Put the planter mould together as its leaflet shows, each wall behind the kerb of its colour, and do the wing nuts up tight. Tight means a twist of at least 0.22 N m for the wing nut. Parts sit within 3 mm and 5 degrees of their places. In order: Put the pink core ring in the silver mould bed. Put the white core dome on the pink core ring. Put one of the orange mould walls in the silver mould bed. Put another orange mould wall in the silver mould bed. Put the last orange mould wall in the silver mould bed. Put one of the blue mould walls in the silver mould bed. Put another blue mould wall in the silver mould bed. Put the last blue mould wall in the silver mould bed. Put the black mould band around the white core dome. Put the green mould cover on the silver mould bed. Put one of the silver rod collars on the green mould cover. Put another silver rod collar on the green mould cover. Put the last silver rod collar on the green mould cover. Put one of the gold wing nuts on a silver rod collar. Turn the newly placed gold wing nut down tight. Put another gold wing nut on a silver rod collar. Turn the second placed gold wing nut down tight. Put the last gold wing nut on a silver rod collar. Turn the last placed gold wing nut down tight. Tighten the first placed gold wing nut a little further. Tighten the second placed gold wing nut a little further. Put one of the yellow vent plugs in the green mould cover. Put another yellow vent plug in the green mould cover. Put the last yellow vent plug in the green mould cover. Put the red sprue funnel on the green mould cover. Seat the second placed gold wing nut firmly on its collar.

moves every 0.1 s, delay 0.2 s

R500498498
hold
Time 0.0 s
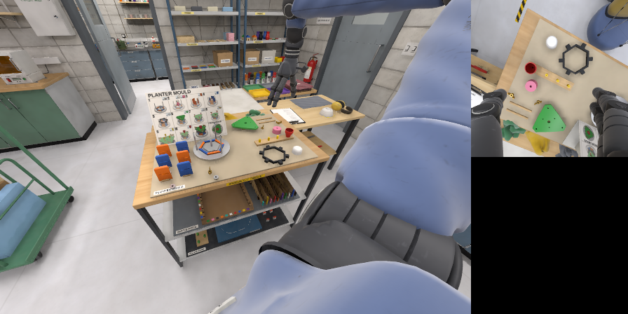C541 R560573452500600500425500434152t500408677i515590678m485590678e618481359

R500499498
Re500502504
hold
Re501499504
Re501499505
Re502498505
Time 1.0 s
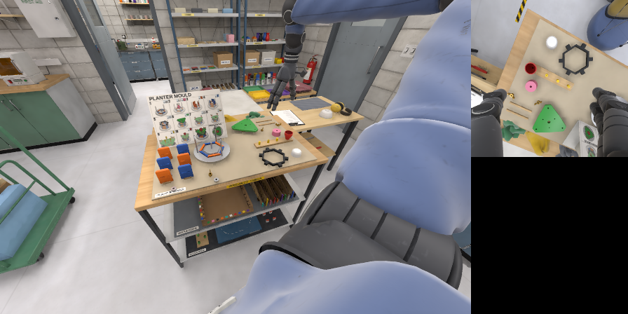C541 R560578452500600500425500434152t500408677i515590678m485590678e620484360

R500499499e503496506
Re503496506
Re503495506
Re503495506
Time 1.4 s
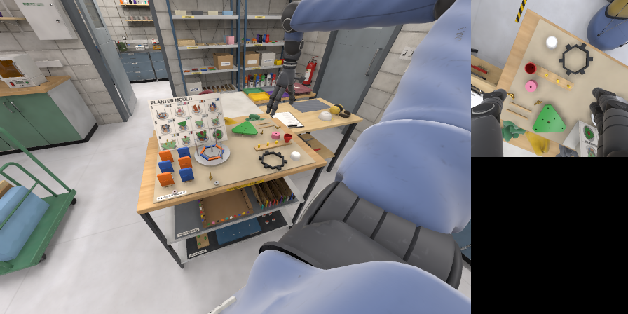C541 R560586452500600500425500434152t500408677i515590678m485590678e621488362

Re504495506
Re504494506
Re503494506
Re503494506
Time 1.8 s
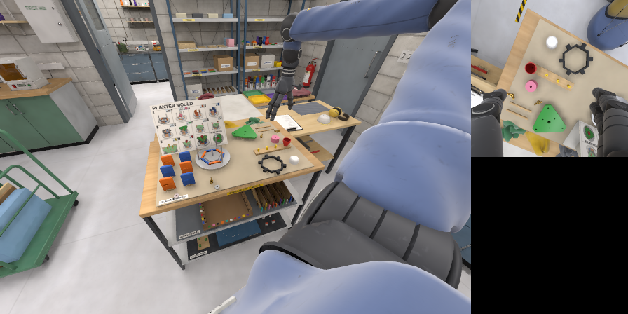C541 R559593452500600500425500434152t500408677i515590678m485590678e623492363

Re503494506
R500498498e503494506
R500499497e503494506
Re502493506
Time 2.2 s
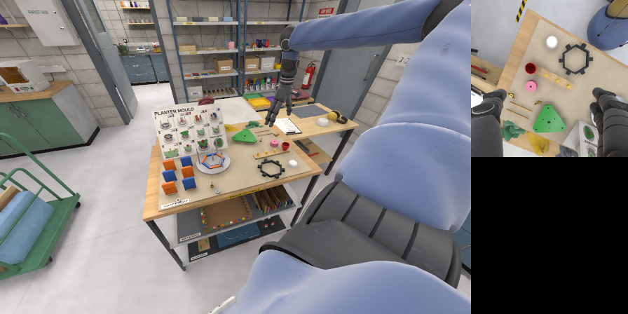C541 R560602452500600500425500434152t500408677i515590678m485590678e624497365

Re502493506
Re502494506
Re502494506
Re501493506
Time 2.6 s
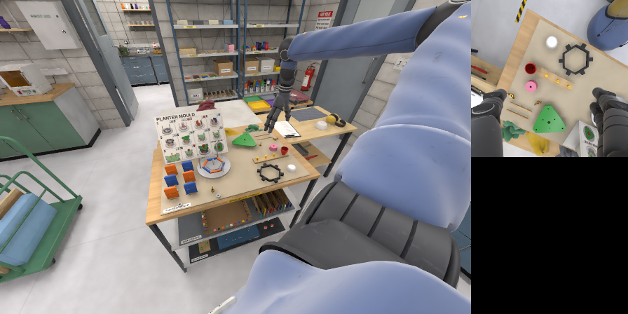C541 R559611451500600500425500434152t500408677i515590678m485590678e625502367

Re501493506
Re501493506
Re501492506
Re500492506
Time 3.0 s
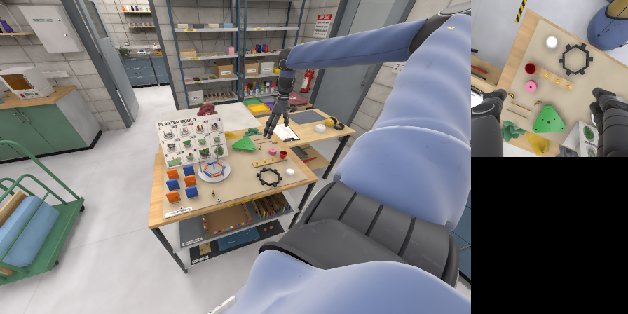C541 R559620451500600500425500434152t500408677i515590678m485590678e626507369

Re500493506
Re500493505
Re500493505
Re500493505
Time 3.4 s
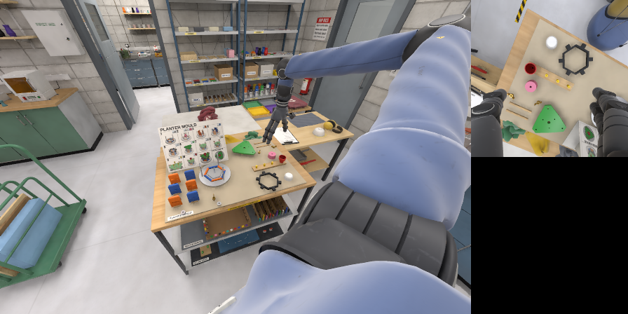C541 R559631451500600500425500434152t500408677i515590678m485590678e626512370

R500497498e499492505
Re499493505
Re499493505
Re499493505
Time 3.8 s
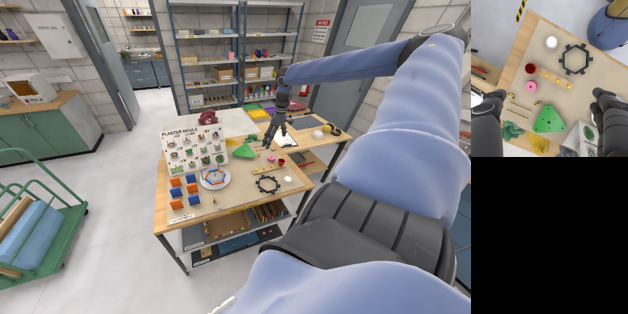C541 R559638451500600500425500434152t500408677i515590678m485590678e626515372

Re498493506
R500497498e498492505
Re498493505
Re498495504
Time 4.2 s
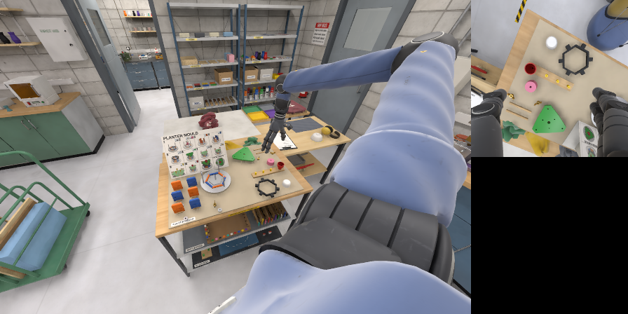C541 R559647451500600500425500434152t500408677i515590678m485590678e625520374

Re498496504
hold
Re498497503
R500497498
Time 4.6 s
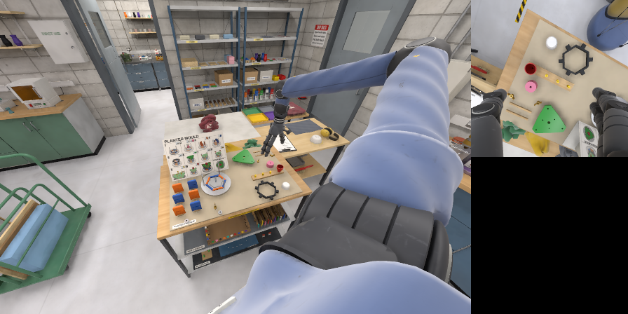C541 R559652451500600500425500434152t500408677i515590678m485590678e625522374

Re498497503
hold
hold
hold
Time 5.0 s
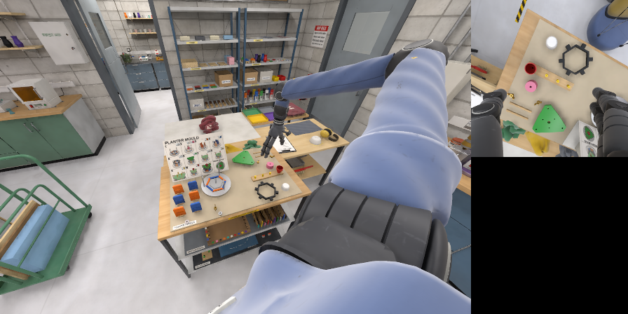C541 R559654451500600500425500434152t500408677i515590678m485590678e625523375

hold
hold
B500495500
B500487500
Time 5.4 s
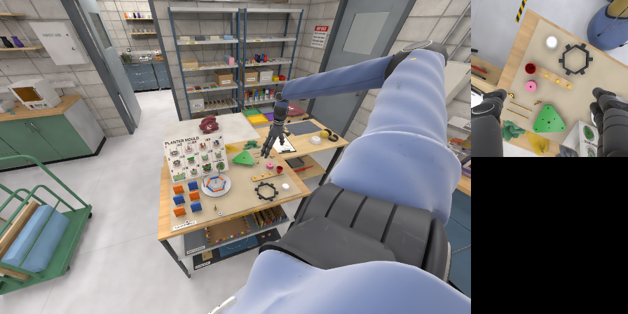C541 R559654451500600500425500434152t500408677i515590678m485590678e625523375

B500481500
B500479500
B500481500
B500489500
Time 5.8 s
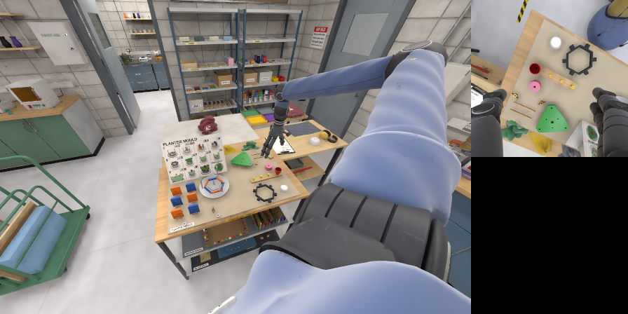C541 R560654452500600500425500434152t500408677i515590678m485590678e625523375

hold
hold
hold
hold
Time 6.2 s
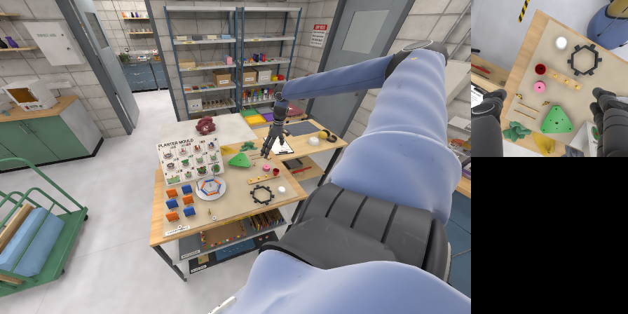C541 R559653451500600500425500434152t500408677i515590678m485590678e625523375

hold
hold
hold
hold
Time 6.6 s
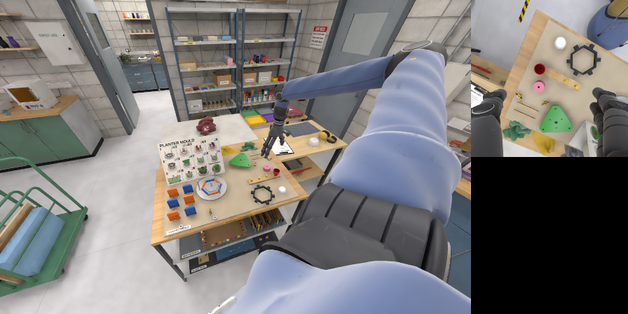C541 R559654451499600500425499434152t500408677i515590678m485590678e625523375

hold
hold
hold
R501499499
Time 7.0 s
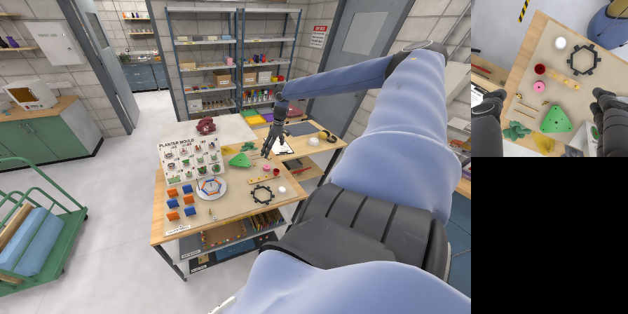C541 R559654451500600500425500434152t500408677i515590678m485590678e625523375

R502499499
R502498498
R502498498
R503498498500501500500
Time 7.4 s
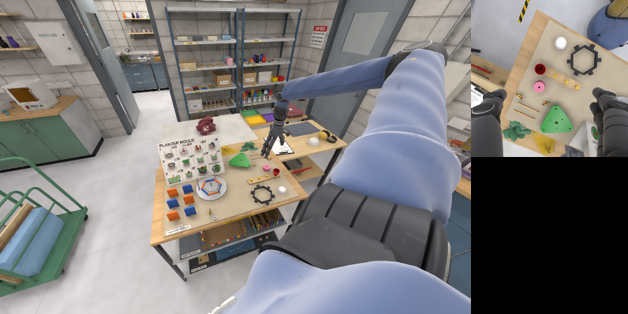C541 R560654451500600500425500434152t500408677i515590678m485590678e625523375

R504498498
R504499498
R505499498501501500500
R506499498
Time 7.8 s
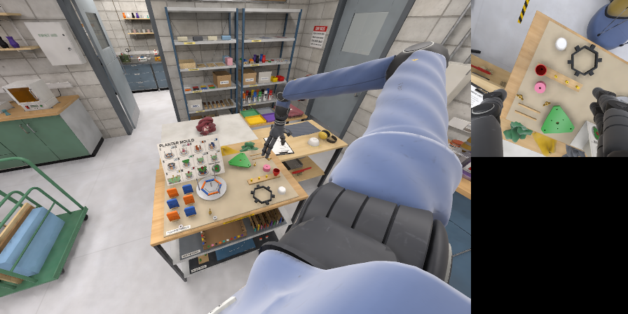C541 R561654451500600500425499434152t500408677i515590678m485590678e626524374

R506499498500501500500e500500500
R506499498500501500500
R506499499500501500500
R507499499500501501500
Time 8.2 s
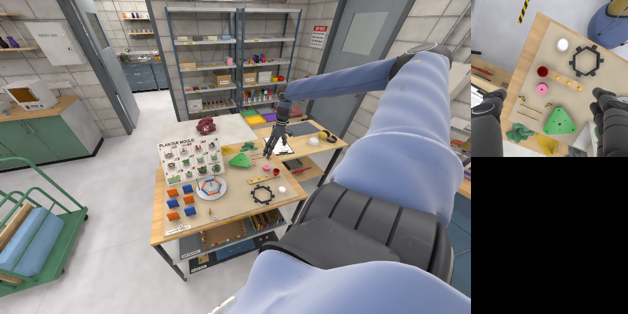C541 R564655452499600500423500436152t500408677i515590678m485590678e627524373

R509500498500502501500
R509500498
R509500498500501500500
R508500498500502500500
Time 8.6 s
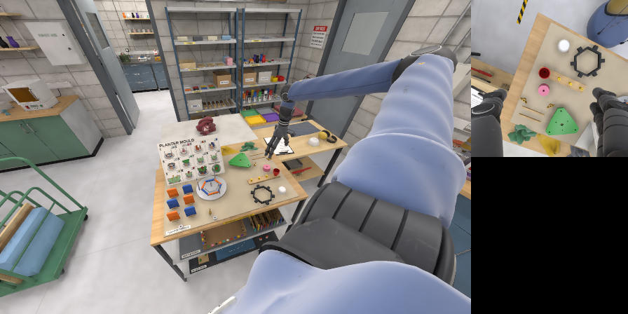C541 R567655452498600500422499437152t500408677i515590678m485590678e630526371

R508500498
R509501498500502500500
R510502498
R510502498500501500500e505510498
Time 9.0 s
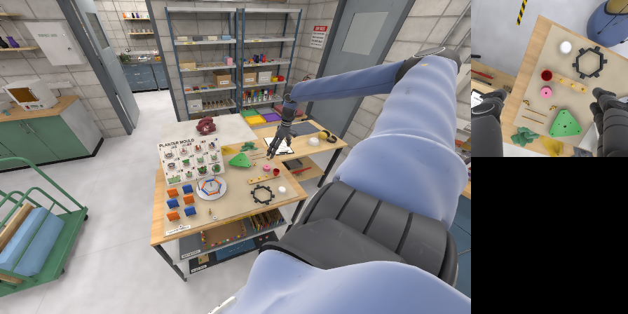C541 R571656452498600500421498439152t500408677i515590678m485590678e631526370

R509502497500502500500e507513497
R509503497500502501500e506511497
R509503497e505511498
R508503497500502500500e505512498
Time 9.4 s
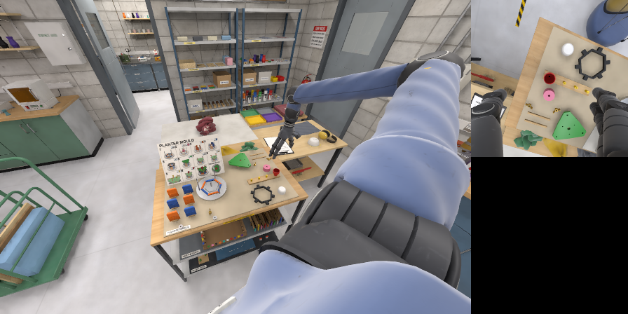C541 R575658452497600500419497441152t500408677i515590678m485590678e634528368

R508504497500502500500e506515498
R508505497500502501500e506516498
R508505497e505514498
R507506496500501500500e504515499
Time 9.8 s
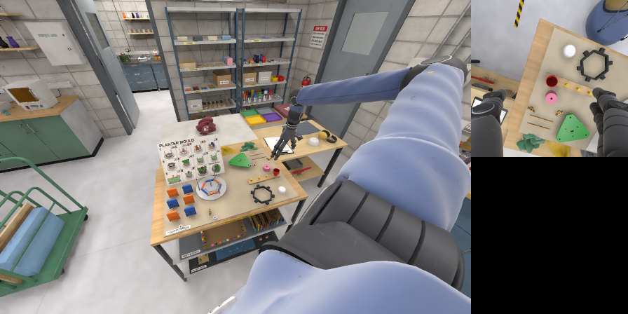C541 R579661452496600500418496444152t500408677i515590678m485590678e636532366

R506506496499501501500e504515499
R506506497499502501500e504516499
R506506497e504517499
R505506497500501500500e504516499
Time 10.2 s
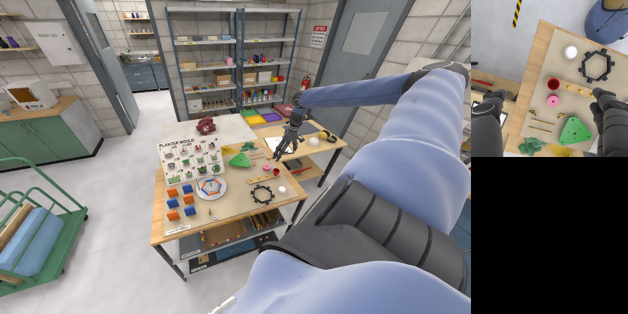C541 R581664451494600499416495445152t500408677i515590678m485590678e638534365

R504507497500501501500e503517500
R503508496499501501500e503518500
R503508496499501501500e502519501
R502508497e503518500
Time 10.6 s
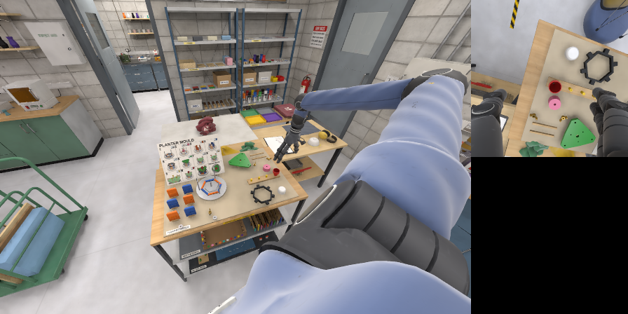C541 R583669450493600497416493447152t500408677i515590678m485590678e640539364

R501508498500501501500e500517502
R500509497499501501500e500516502
R500509497e500516502
R499508498500500501500e500518502
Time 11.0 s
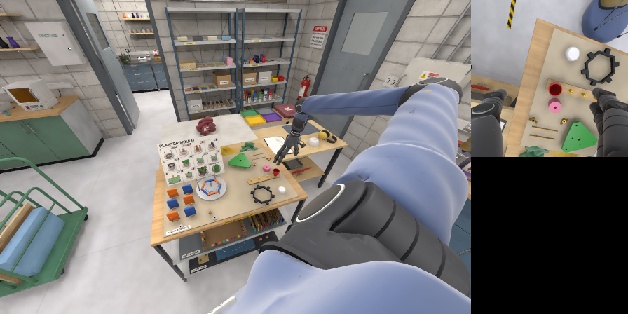C541 R584673449492600496415491448152t500408677i515590678m485590678e641544364

R498508498499500501500
R497509498
R497509498
R497508498500500501500
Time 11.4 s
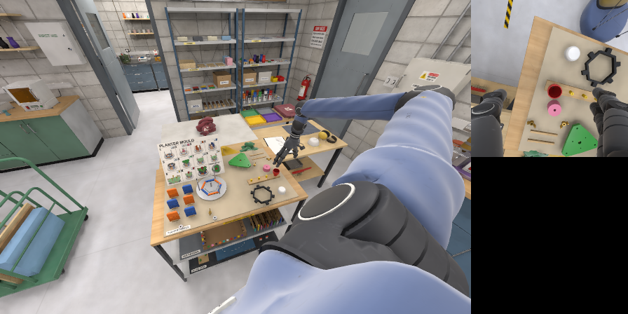C541 R583678449490599495415489448152t500408677i515590678m485590678e640549365

R495508498
R495507499499500501500
R494507499
R493507500
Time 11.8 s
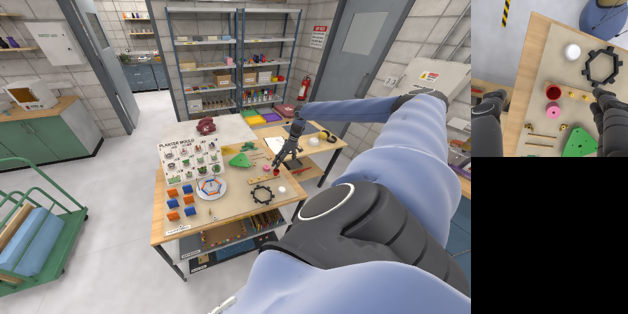C541 R581682449489599494415487448152t500408677i515590678m485590678e639552366

R493506500500499500500
R493505500
R493505501500499501500
R493504501
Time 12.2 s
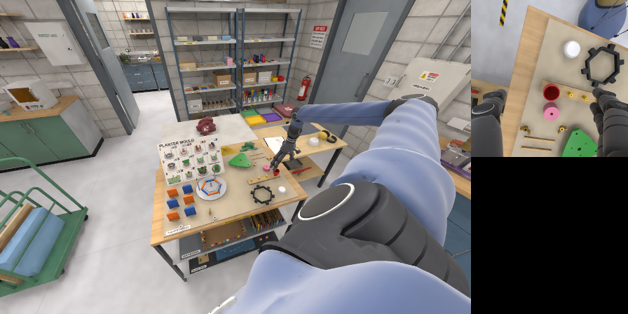C541 R578686450489599493416487447152t500408677i515590678m485590678e638556368

R492504501500499500500
R491503501
R491503502500499500500
R492502503500498500500e491512509
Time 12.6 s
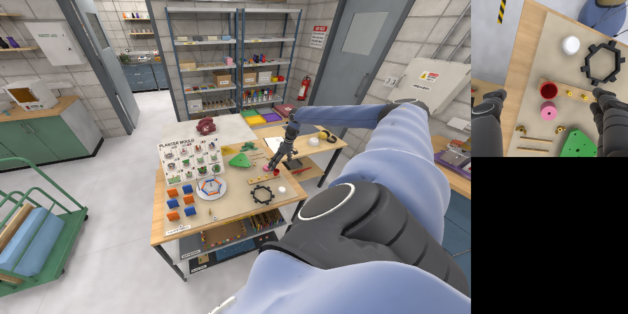C541 R574688451488599493417486446152t500408677i515590678m485590678e636561369

R492502503e490507510
R491500504500498500500e489503511
R489501505e487501513
R489500506501498499500e486501514
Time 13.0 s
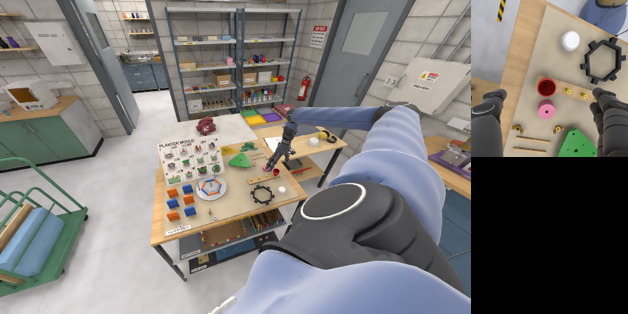C541 R572690452488599492418486445152t500408677i515590678m485590678e634563371

R488499508501498499500e485501514
R487498509501497499500e484501514
R487497510501497499500e483499516
R488496510501497498500
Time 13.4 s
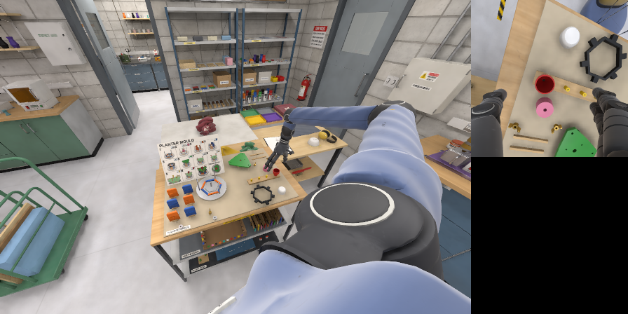C541 R569690455489599492419486443152t500408677i515590678m485590678e631563374

R490496510
R492495508501498499500
R494496505501498499500e489499510
R496495504501498499500e490498508
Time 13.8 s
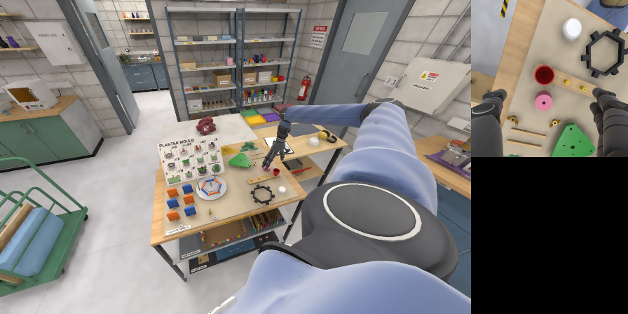C541 R566689458491599493420488441152t500408677i515590678m485590678e627562377

R496494505501499499500e490498508
R496495505501499498500e489499508
R495494505e489498508
R496494505501498499500e490498508
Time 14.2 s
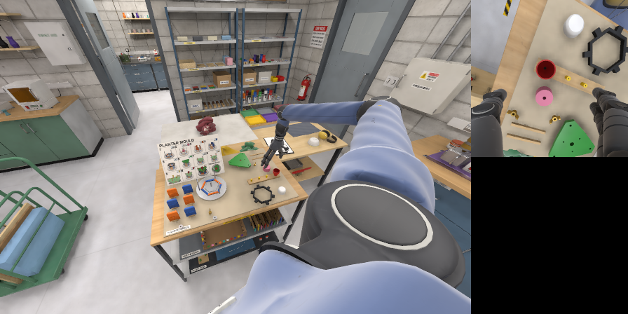C541 R564688461492600494422490439152t500408677i515590678m485590678e624561380

R497494505501498499500e490498508
R498493505501499499500e491498507
R498492505501499499500e491498507
R498493505501499498500e490498506
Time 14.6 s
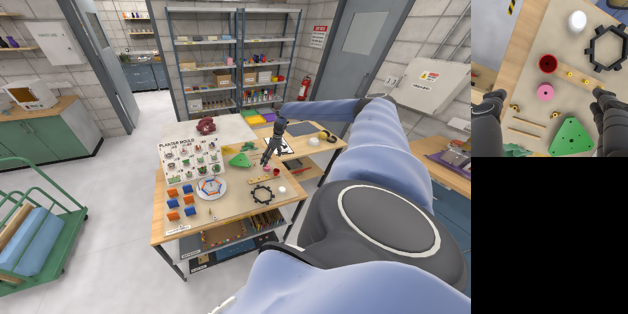C541 R563686464494600495423492437152t500408677i515590678m485590678e621559382

R498493505e490498507
R498493505501499499500e490498506
R499492504502499499500e493496506
R499494503e493495505
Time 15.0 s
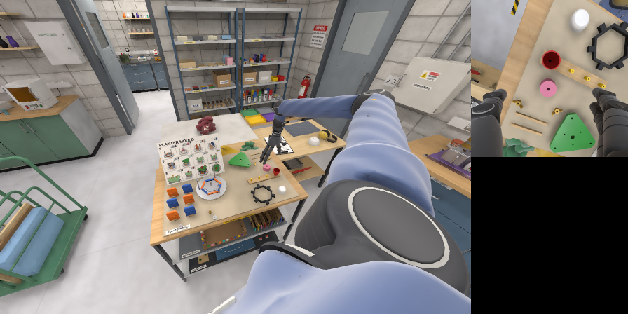C541 R562683468496600496424495436152t500408677i515590678m485590678e619558383

R499494504501499499500e491499506
R500492504e492500507
R500492503501500499500e493496505
R500494503501500499500e492495505
